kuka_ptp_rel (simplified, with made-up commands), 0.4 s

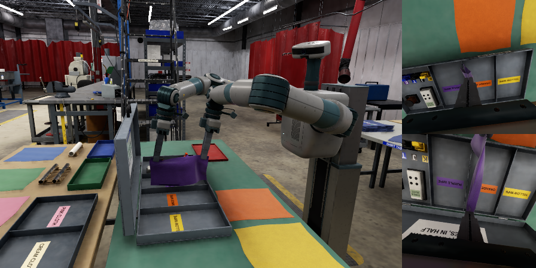R joints 106 -5 -110 52 -73 76 -127, 766 82 176, 20 0 -98, -2 100 0, 2. L joints 108 28 -100 114 -87 81 -94, 568 84 178, 19 0 -98, -1 100 0, 2. Torso joints 658. Base. Camera 777 1123 537, -18 -95 -24, -98 18 2

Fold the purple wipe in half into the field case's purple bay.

R: PTP_REL {A1 -3.08, A2 -1.82, A3 -0.59, A4 -4.49, A5 -0.94, A6 -1.13, A7 -2.15}
R: GRIP(3.6)
L: PTP_REL {A1 -2.84, A2 0.05, A3 -1.42, A4 -0.57, A5 -3.58, A6 -1.53, A7 -0.10}
L: GRIP(3.6)
